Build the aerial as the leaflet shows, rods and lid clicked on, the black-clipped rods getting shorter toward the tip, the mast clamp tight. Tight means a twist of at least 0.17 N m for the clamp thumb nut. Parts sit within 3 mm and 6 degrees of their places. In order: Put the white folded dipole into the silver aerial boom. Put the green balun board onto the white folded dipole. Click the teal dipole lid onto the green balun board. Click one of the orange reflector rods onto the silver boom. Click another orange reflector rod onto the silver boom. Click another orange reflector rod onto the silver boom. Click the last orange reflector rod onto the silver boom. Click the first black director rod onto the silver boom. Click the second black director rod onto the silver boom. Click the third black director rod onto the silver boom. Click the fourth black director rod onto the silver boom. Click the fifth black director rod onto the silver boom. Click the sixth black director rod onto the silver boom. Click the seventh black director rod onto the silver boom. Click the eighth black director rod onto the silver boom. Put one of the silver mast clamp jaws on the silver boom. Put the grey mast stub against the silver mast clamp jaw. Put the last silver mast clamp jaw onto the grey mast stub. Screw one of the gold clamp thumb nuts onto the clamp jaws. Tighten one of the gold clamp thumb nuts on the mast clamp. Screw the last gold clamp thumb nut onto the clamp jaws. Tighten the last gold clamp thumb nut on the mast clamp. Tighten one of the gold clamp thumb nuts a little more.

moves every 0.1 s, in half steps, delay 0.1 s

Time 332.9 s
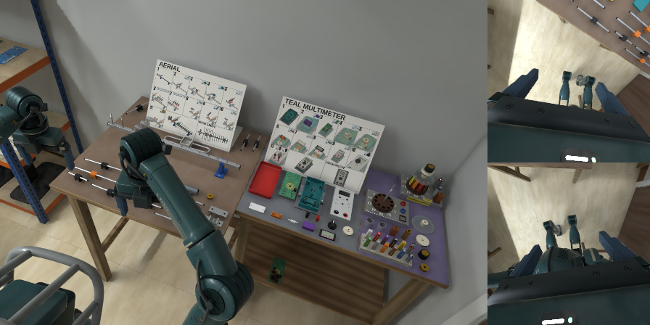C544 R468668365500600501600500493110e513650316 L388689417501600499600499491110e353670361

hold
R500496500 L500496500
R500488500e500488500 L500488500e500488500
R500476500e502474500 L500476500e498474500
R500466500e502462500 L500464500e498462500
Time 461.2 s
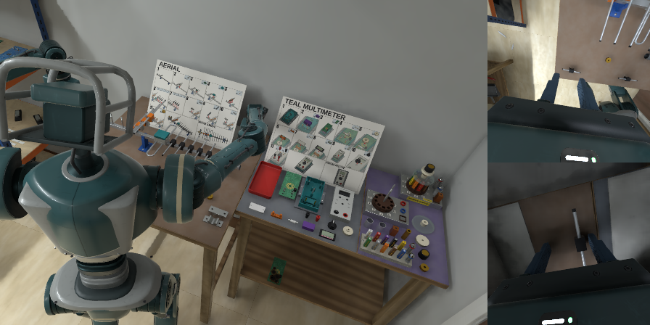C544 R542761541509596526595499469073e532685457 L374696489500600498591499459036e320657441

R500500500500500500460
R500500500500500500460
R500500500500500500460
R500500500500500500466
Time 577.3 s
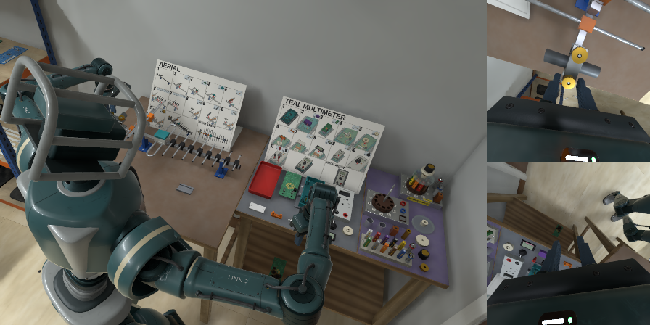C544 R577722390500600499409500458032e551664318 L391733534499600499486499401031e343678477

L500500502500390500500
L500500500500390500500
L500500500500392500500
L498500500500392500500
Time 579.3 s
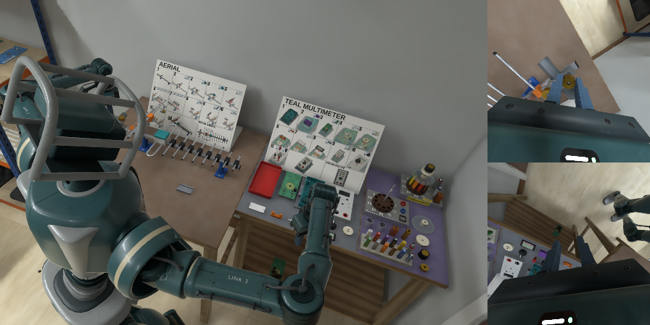C544 R577722390500600499409499458032e551664318 L392733535501600501467499594023e343678476

L500500500500606500500e500494502
L500500500500608500500
L500500500500610500500
L500498500500610500500
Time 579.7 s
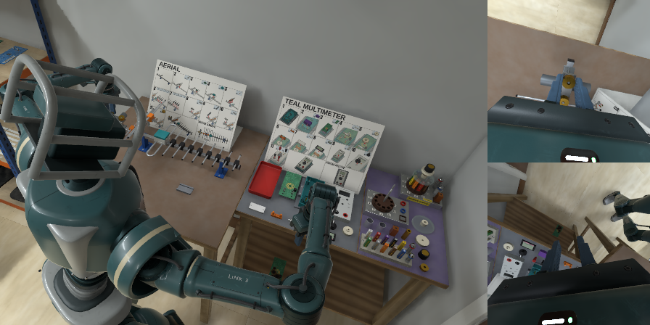C544 R577722390500600499409499458032e551663318 L392733534501600500543499590023e343677476

L500500500500610500500
L500500502500608500500
L500498502500610500500
L500498502500610500500
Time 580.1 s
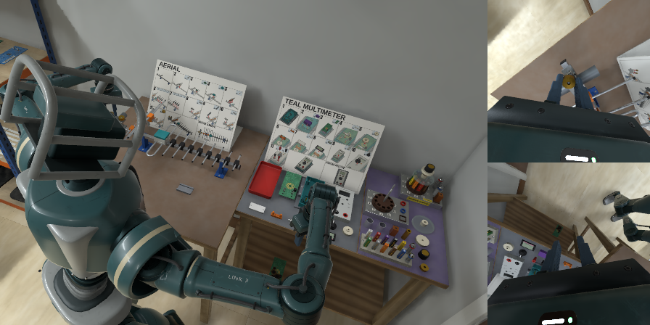C544 R576722390500600499409499458032e551664318 L392733533501600499596499530023e343678476

L500498502500610500500
L500498502500610500500
L500498502500610500500
L500498500500610500500
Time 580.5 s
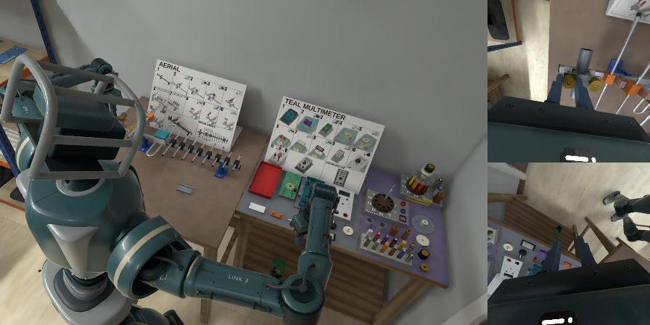C544 R577722390500600499409500458032e551664318 L391734533500600498586499450023e343678477

L502500502500608500500
L502500502500610500500
L502500502500610500500
L502498500500610500500
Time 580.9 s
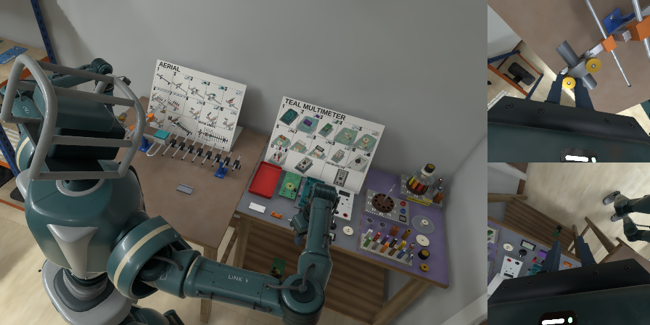C544 R576722390500600499409500458032e551664318 L390734534499600499522499402023e344678477

L502498500500610498500
L502498500500608498500
L502498500500608500500
L502498500500610500500
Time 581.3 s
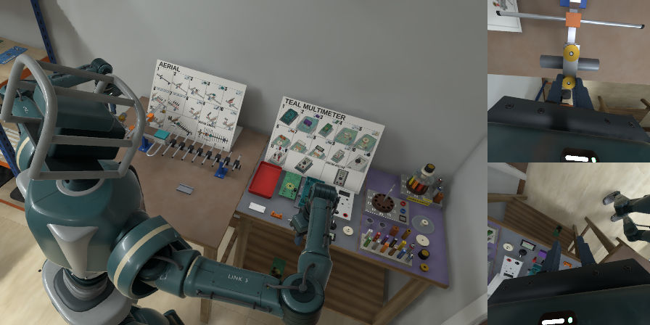C544 R576722390500600499409500458032e551664318 L391734535498600500444499417023e343678477

L502498500500610500500
L502498500500608500500
L502498500500610500500
L502498500500602500500
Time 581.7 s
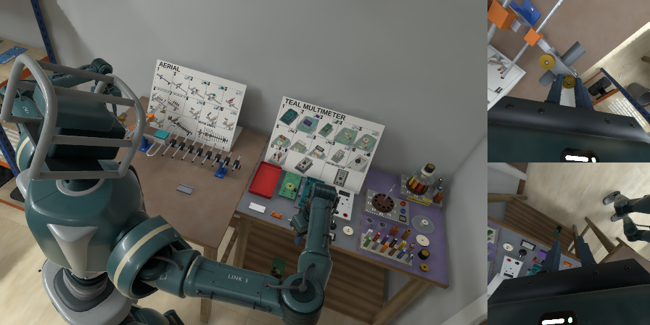C544 R576722390500600499409500458032e551664318 L391734535499600501401499485023e344678476

L502498500500566500500
hold
hold
hold
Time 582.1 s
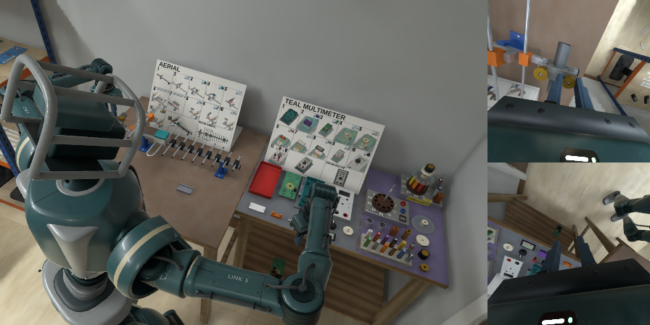C544 R576722390500600499409500458032e551664318 L392734535499600501403499525023e343678476

L502498500500500500514
L502498500500494500509
L502498500500454500500
L500502500500412500500
L498502500500394500500
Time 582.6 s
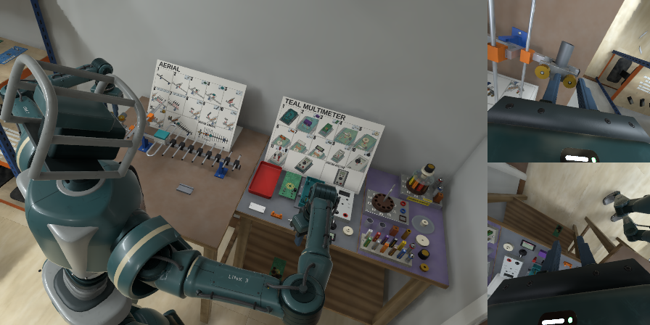C544 R577722390500600499409500458032e551664318 L392733535499600502401499511032e344678477

L500500500500392500500
L500500500500390500500
L500502500500390500500
L498500500500390500500
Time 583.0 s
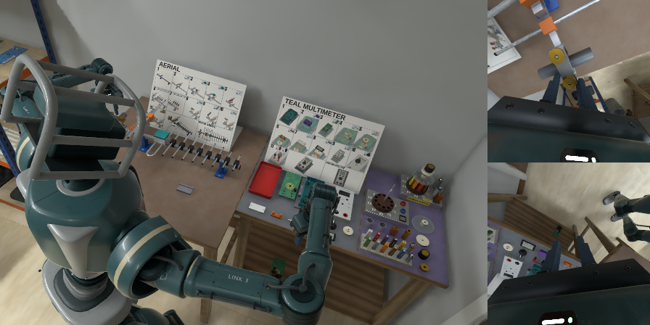C544 R577722390500600499409500458032e551664318 L391733535498600501423499436032e344679477

L498500500500390500500
L498500500500392500500
L500500500500390500500
L500500500500390500500
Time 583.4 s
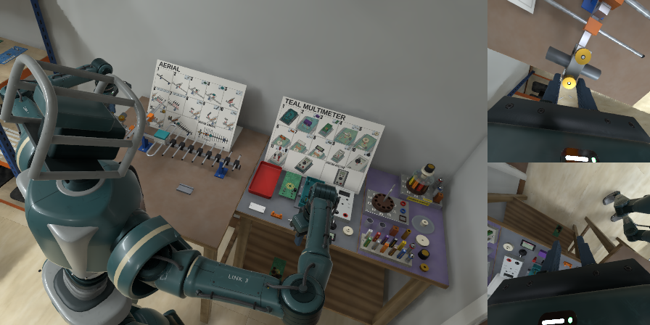C544 R577722390500600499409500458032e551664318 L390733534499600499496499400032e344679476

L500500500500390500500
L500500500500390498500
L500500500500390498500
L500500498500390500500
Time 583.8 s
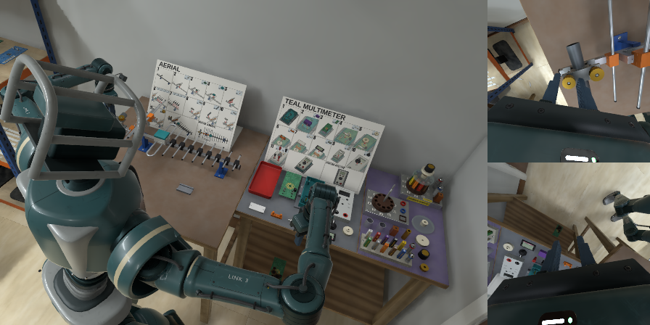C544 R577722390500600499409500458032e551664318 L391734534500600499571499429032e344679476

L500500498500390500500
L500500500500390500500
L500500500500390500500
L500500500500390500500
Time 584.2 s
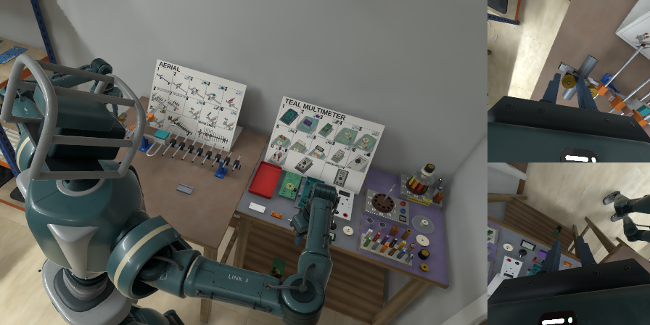C544 R577722390500600499409500458032e551664318 L392733533501600499600499504032e343679476

L500500500500390500500
L500500500500392500500
L500500500500390500500
L500500500500390500500
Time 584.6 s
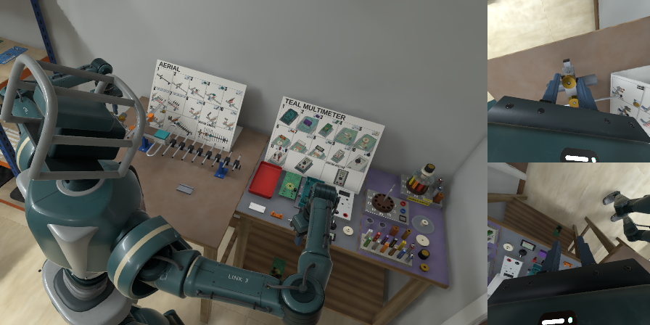C544 R577722390500600499409500458032e551664318 L392733534501600500565499576032e344679476

L500500500500392500500
L502500500500390500500
L502500500500398500485
L500500500500438500500
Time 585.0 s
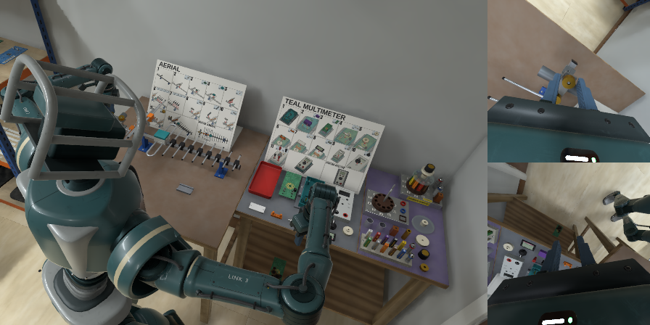C544 R577722390500600499409500458032e551664318 L392733534501600501488499599032e344679477

L500500500500484500500
L500500500500542500500
L500500500500588500500e498492502
L500500500500608500500
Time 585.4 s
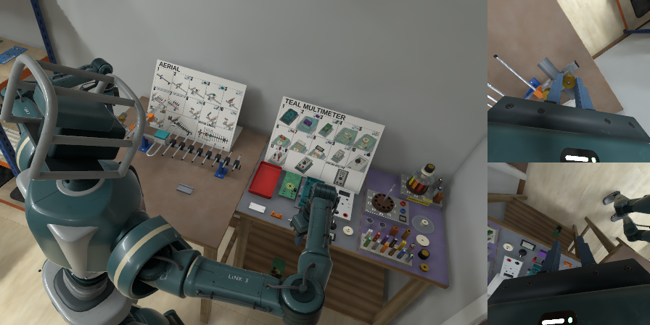C544 R577722390500600499409500458032e551664318 L393734535501600501474499597023e344680477

L500500500500610500500
L500500500500610500500
L500500500500610500500
L500500502500610500500
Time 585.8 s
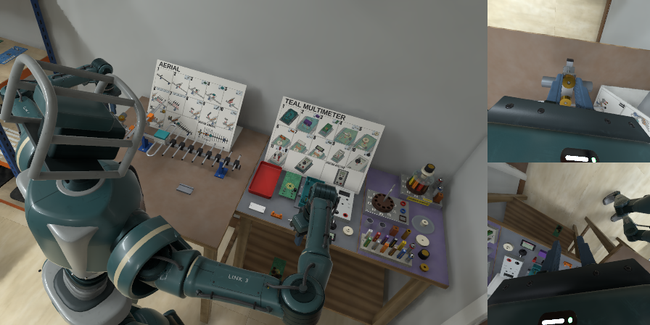C544 R577722390500600499409500458032e551664318 L392734534501600500552499585023e344679477

L500500502500608500500
L500500502500610500500
L500500502500610500500
L500500502500610500500
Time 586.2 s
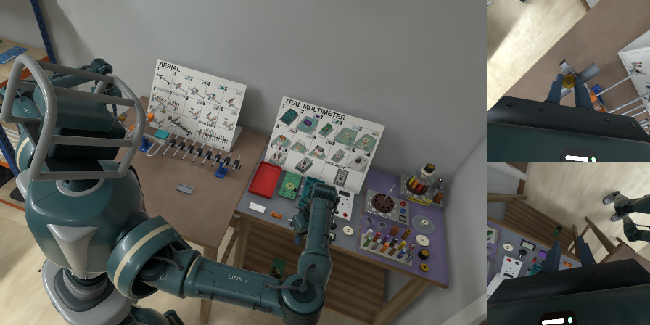C544 R576722390500600499409500458032e551664318 L392734533501600499598499519023e343679476

L500500502500608500500
L500500502500608500500
L500498502500608500500
L502500502500610500500
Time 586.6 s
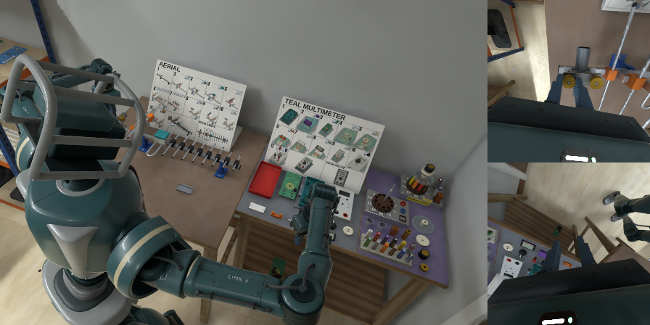C544 R576722390500600499409500458032e551664318 L391734533500600499581499441023e343678476

L502500502500610500500
L502500502500610500500
L502500500500610500500
L502500500500608500500
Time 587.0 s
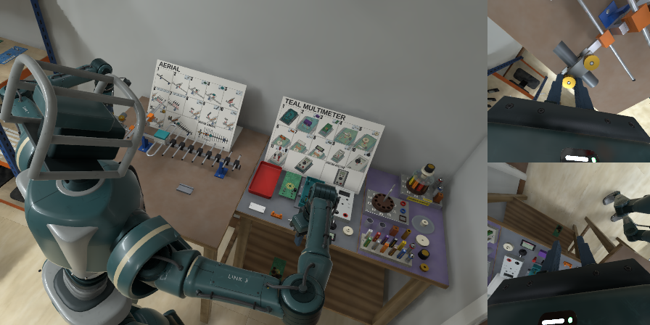C544 R576722390500600499409500458032e551664318 L390734534499600499511499401023e343679476

L502500500500610500500
L502500500500610500500
L502500500500610500500
L502500500500610500500
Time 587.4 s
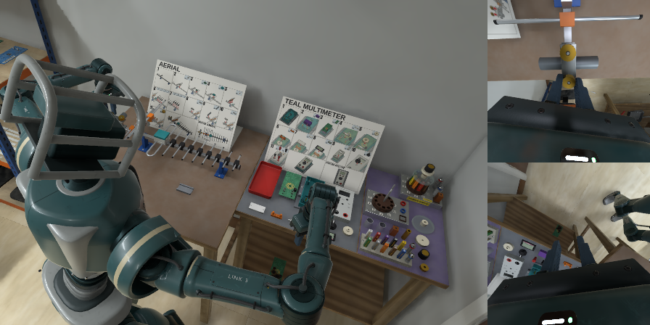C544 R576722390500600499409500458032e551664318 L391734535499600500435499424023e343679476

L502500500500610500500
L502500500500610500500
L502500498500602500500
L502500498500564500500
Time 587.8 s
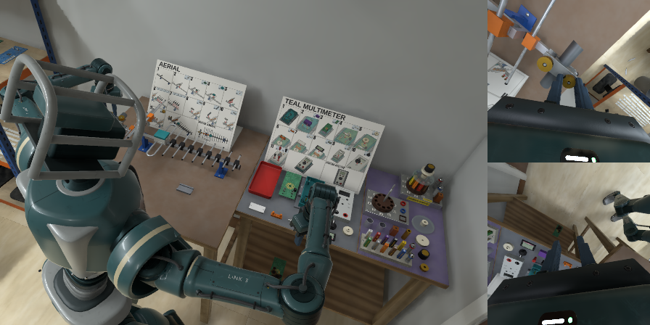C544 R576722390500600499409500458032e551664318 L391734535499600501400499496023e344679476

hold
L500500498500504500500
hold
hold
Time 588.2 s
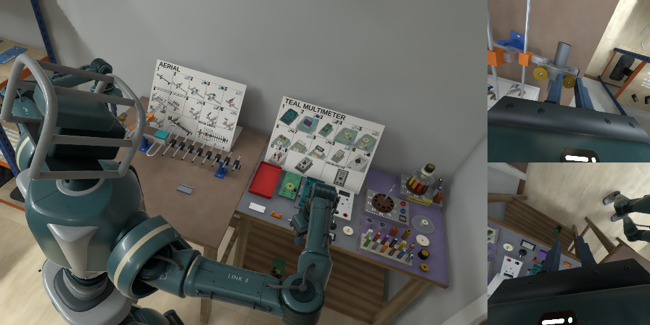C544 R576722390500600499409500458032e551664318 L392734535500600501403499525023e343679476

L502500498500500500515
L502500500500492500509
L500500500500454500500
L498500502500412500500
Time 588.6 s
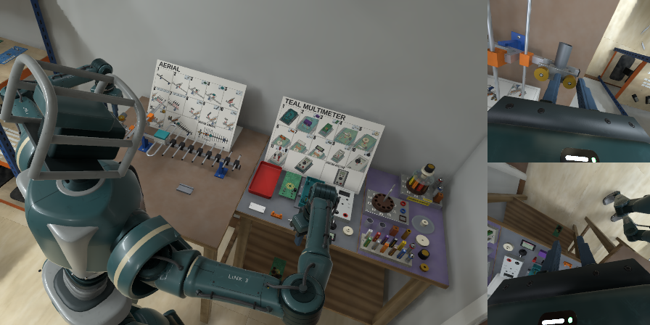C544 R577722390500600499409500458032e551664318 L392734535500600501403499523032e344679476

L498500500500394500500
L500500500500390500500
L500500500500390500500
L500500500500390500500
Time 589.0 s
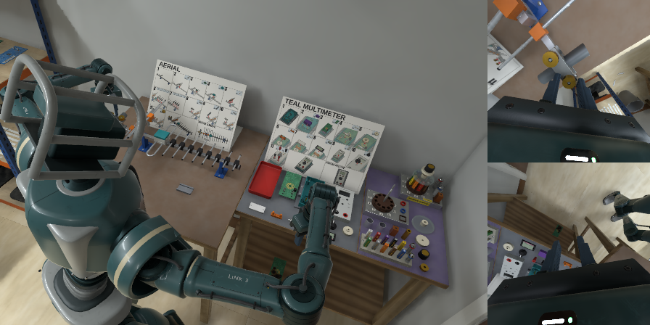C544 R577722390500600499409500458032e551664318 L391734535499600501412500453032e343679476

L500500500500392500500
L500500500498390500500e500494504
L500500500498390500500
L500498502500390500500
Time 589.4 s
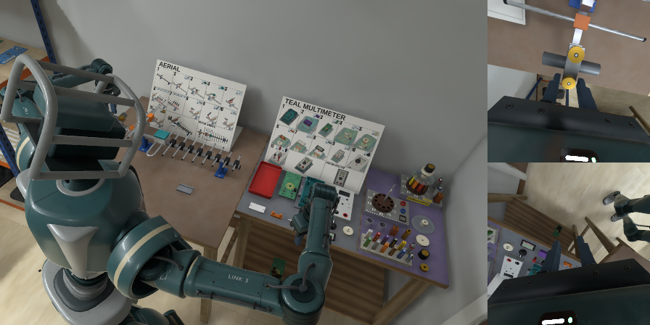C544 R577722390500600499409500458032e551663318 L391734534499600499475499403032e344679476

L498500500500392500500
L500500500500392500500
L500500500500390500500
L500500498500390500500
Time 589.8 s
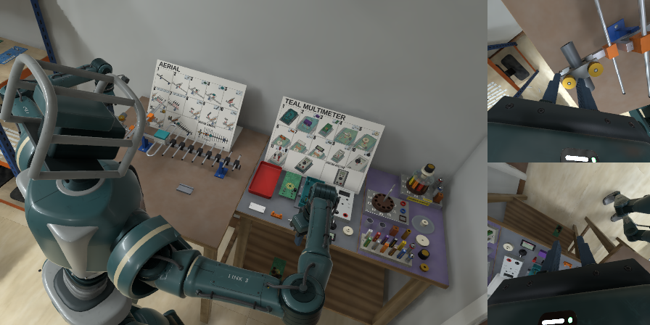C544 R577722390500600499409500458032e551663318 L391734534500600499555499416032e344678477

L500500498500390500500
L500500500500392500500
L500500500500390500500
L500500500500390500500
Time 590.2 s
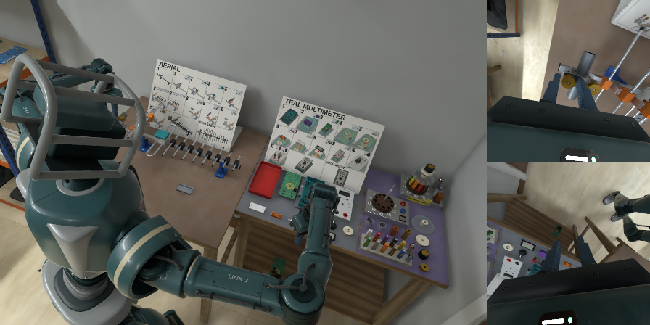C544 R577722390500600499409500458032e551663318 L391734533501600499599499484032e343678476

L500500500500390500500
L500500500500392500500
L500500500500390500500
L500500500500390500500
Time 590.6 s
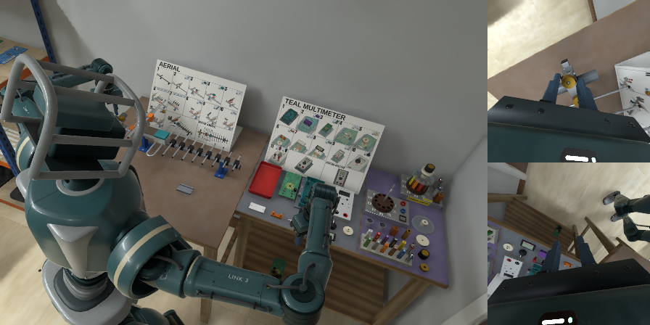C544 R577722390500600499409500458032e551663318 L392734534501600500579499562032e344679477

L500500502500392500500
L502500502500390500500
L502500500502388500500
L500500500502398500485
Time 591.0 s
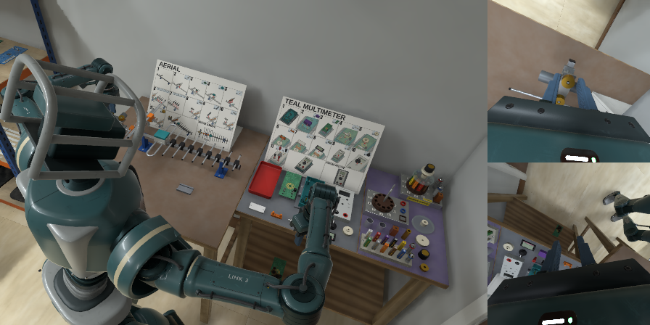C544 R577722390500600499409500458032e551663318 L393734535501600500508500600032e344679477

L498500500500438500500
L498500500500486500500
L500502502500542500500
L500502502500588500500
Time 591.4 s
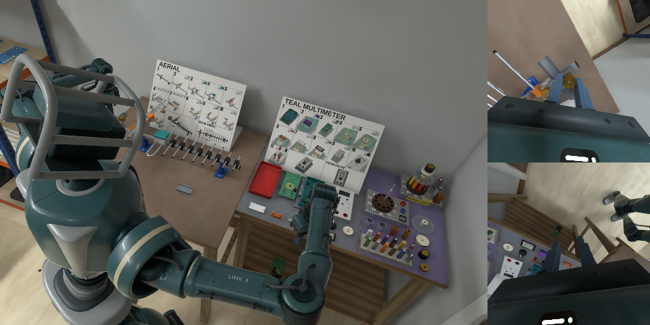C544 R577722390500600499409500458032e551663318 L392734535500600501462499593023e344679477

L500502502500608500500
L500502502500610500500
L500502502500612500500
L500500502500610500500
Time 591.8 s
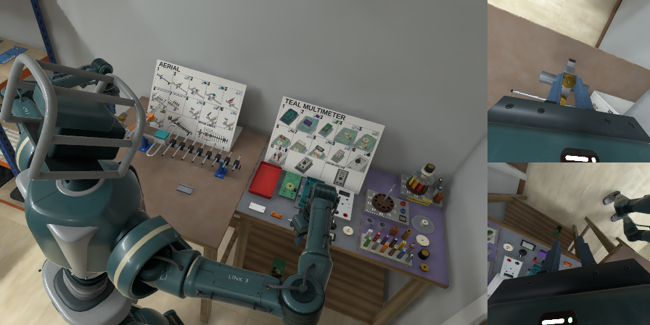C544 R577722390500600499409500458032e551663318 L393734534501600500533499595023e344679477

L500500502500612500500
L500500502500612500500
L500500502500610500500
L500500504500612500500
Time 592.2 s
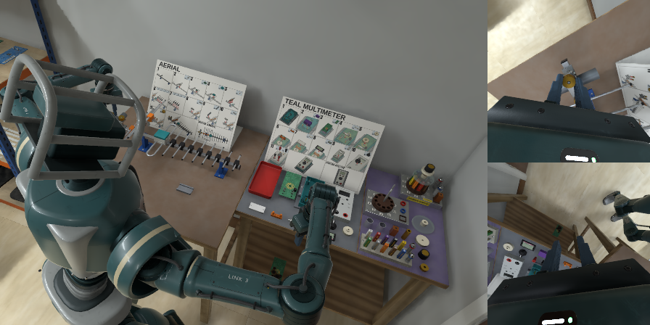C544 R576722390500600499409500458032e551663318 L392734533501600499591499540023e344679476

L500500504500612500500
L502500502500612500500
L502502502500612500500
L502502502500612500500
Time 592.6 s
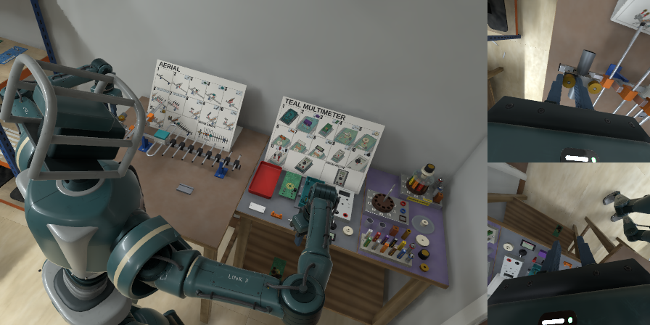C544 R576722390500600499409500458032e551663318 L391734533500600498592499460023e344679476

L502502502500610500500
L502502502500612498500
L502502502500612498500e498494502
L502500502500612500500
